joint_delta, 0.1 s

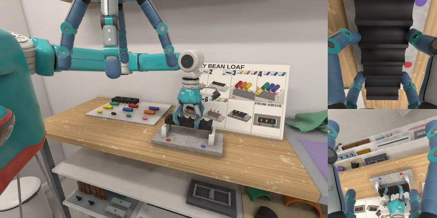R joints 108 29 -58 92 111 -106 2, 355 -3 327, 0 0 -100, 0 100 0, 126, tips 0 -73 123, 72 0 123, 0 72 123, -72 0 123. L joints 69 50 -57 78 -100 94 -33, 548 282 86, 0 0 -100, 29 -96 0, 77, tips 0 47 123, 43 0 123, 0 -44 123, -45 0 123. Torso joints 456. Base. Camera 381 -248 348, 13 92 -37, 99 -14 -1

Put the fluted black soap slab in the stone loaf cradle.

L500494499494499497505485t500485498i475504494m496527494r530504493 B500500500
